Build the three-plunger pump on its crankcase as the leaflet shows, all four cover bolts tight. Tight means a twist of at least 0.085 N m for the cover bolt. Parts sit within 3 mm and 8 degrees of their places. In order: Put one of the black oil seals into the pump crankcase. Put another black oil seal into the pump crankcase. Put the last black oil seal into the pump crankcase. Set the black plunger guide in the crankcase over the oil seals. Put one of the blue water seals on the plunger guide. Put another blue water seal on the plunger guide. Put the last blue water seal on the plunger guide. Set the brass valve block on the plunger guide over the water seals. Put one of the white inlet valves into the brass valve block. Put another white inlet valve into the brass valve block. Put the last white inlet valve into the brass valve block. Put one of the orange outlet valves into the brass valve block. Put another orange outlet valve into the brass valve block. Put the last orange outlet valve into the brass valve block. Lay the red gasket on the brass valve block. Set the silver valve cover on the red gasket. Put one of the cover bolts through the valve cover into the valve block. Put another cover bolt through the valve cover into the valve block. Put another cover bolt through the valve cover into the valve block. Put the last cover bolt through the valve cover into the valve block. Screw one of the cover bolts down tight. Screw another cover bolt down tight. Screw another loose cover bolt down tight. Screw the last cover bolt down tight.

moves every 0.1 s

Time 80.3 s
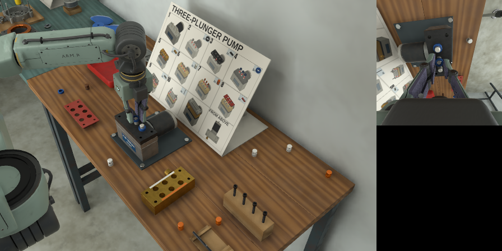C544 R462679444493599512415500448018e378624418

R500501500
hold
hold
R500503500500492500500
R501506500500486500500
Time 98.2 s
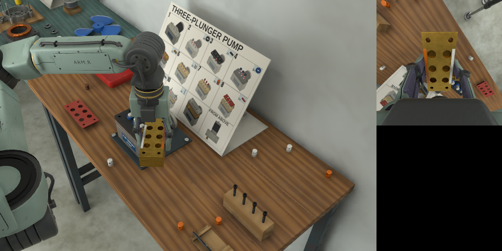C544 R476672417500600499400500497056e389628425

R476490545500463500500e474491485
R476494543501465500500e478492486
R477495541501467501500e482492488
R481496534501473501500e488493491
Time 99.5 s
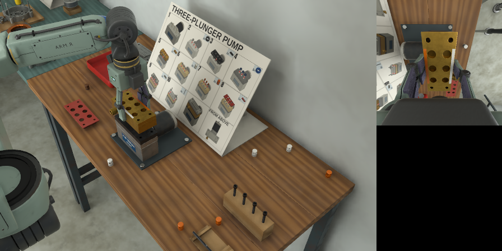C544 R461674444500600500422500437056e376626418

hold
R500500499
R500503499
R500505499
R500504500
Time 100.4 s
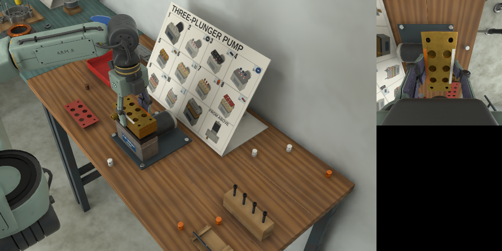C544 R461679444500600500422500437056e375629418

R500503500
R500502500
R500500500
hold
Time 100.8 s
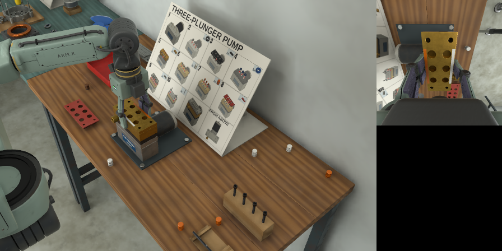C544 R461681444500600500422500437056e375630418

hold
R500500500500500500515
R500500500500500500513
hold
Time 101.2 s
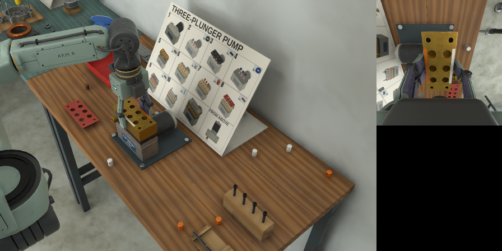C544 R461681444500600500422500437064e375630419

hold
hold
hold
R500494500e499494498
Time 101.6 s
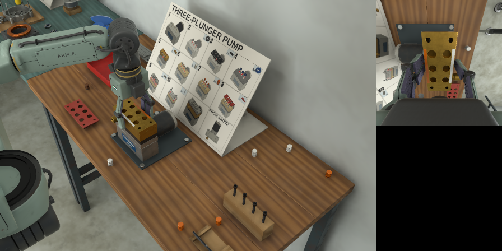C544 R461681444500600500422500437069e375630418

R500483500e501488497
R496472496500499500460
R490466489500498500460
R481473480500497500460e484487484
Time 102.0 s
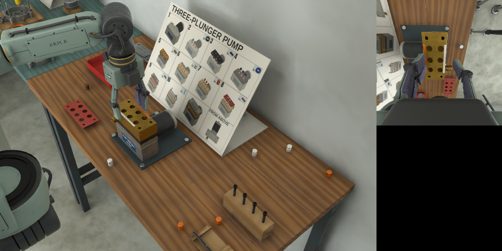C544 R458668441500600500423501436059e374625416

R472488472500495500464e472494477
R469508470500494500500e468504475
R472525472499494500500e469513477
R480535479499495501500e477516484
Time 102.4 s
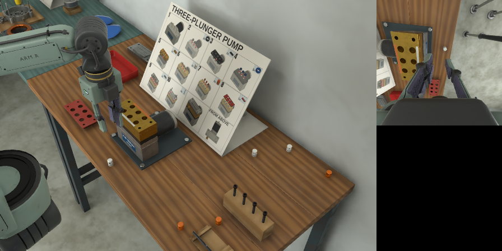C544 R447674428500600501429501430026e361626406

R487539487499495501500e485518491
R493536494499496500500e491517496
R497530497499497500500e494514499
R499521499e497508500
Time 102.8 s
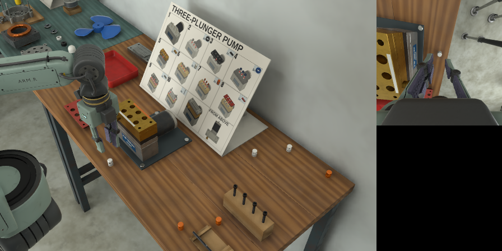C544 R444688426500600500433500426026e357633403

R499516500e499508501
R499510500e498506500
R500505500
hold
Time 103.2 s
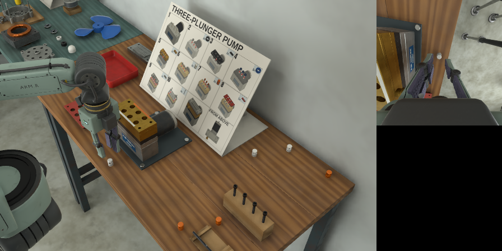C544 R444692426500600500433500426026e356635403

hold
hold
R500508500
R500516500
R499518500
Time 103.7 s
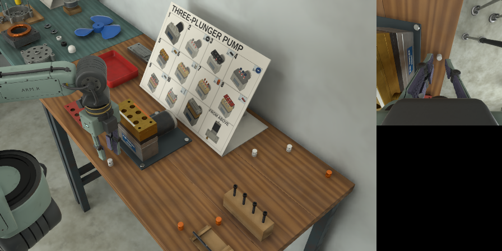C544 R444695426500600500433500426026e356637404

R499514500
R500511500
R500508500
R500506500
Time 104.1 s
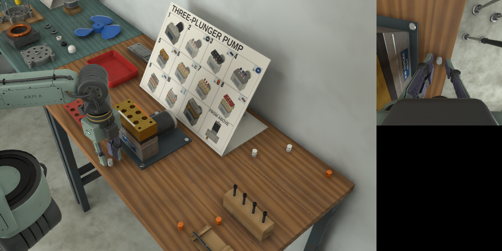C544 R444701426500600500433500426026e356640404

R500505500
hold
hold
R500500500500500500481
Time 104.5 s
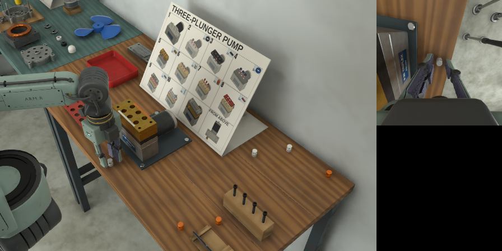C544 R444702426500600500433500426026e356641404

hold
hold
hold
hold
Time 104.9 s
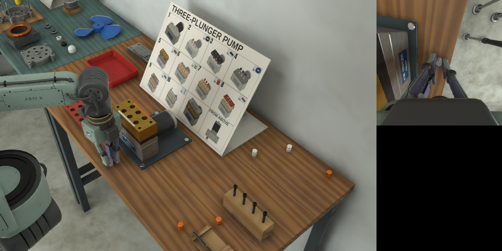C544 R444702426500600500433500426012e356641404

hold
hold
hold
hold
hold
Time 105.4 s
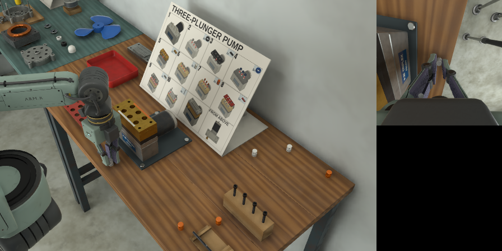C544 R444702426500600500433500426011e356641404

R500489500e501491499
R500476500500499500500e500483497
R502463501500497500500
R506457503500496500500
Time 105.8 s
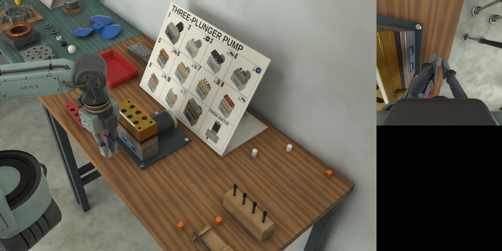C544 R444690426500600500435500424011e356635403

R513455507500495500500e514476508
R520458511500495500500e521475513
R525464513500496500500e526477516
R527472514500496500500e528481517
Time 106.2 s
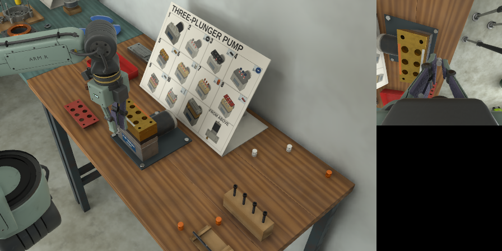C544 R453673431500600500440500420011e365625408

R525479513500497500500e525485515
R522484511500498500500e522488512
R517491507
R514496505
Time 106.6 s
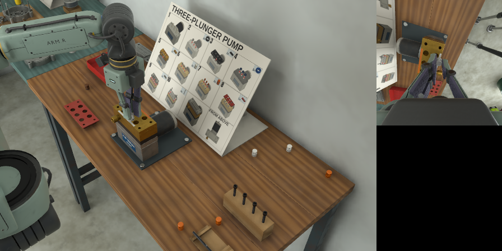C544 R462667435499600500442499419011e374620414

R508502504
R503506502
hold
hold
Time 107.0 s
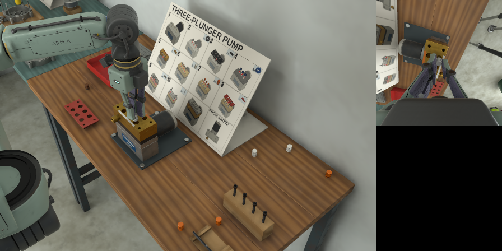C544 R463669436500600500442500419011e376620416

R500500500
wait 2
R501503500
R501505500500501500500
R501506500500507500500
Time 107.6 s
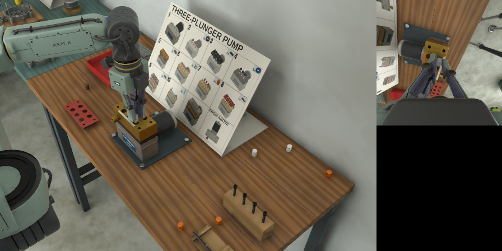C544 R463670436500600500441500420011e376621416

R500505500500514499500e499507502
R500504500500518500500e498507502
R500504500500518500500e500508503
R500506500500511500500e499507502
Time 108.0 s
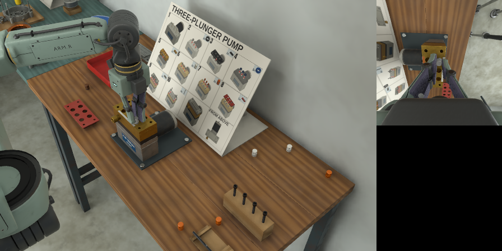C544 R463672436500600500423500436011e376624417

R500506501
hold
hold
hold
R500500500500500500514
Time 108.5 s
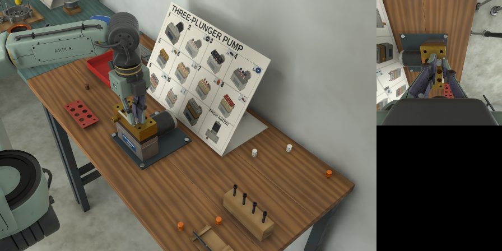C544 R463673436500600500422500438011e376625417

R500500500500500500510
hold
hold
hold
hold
